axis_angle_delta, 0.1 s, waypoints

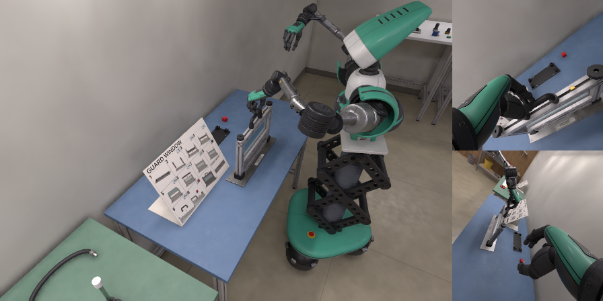R 370 -350 1213, 14 22 -97, 51 82 26, 44, tips 15 17 124, 23 76 126, 6 76 125, -10 40 66, -21 39 60. L 480 77 1062, 0 0 -100, -97 26 0, 0, tips 15 -42 123, 24 -52 126, 6 -52 124, -10 -41 63, -22 -39 57. Base. Camera 330 1205 1791, 19 -73 -65, -97 -25 -1

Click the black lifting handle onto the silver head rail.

right position: 0.1 0.0 0.0; gripper: 4.4; thumb: -0.1 0.0 0.0; index: 0.0 0.0 0.0; middle: 0.0 0.0 0.0; ring: 0.0 0.0 0.0; little: 0.0 0.0 0.0
left position: 0.0 0.1 -0.2; rotation: 0.49 0.60 0.63 0.6; gripper: 2.6; thumb: 0.0 1.7 0.1; index: 0.0 -1.4 0.0; middle: 0.0 -1.5 0.2; ring: 0.0 0.0 0.1; little: 0.0 0.0 0.1
base: 0.0 0.0 0.0
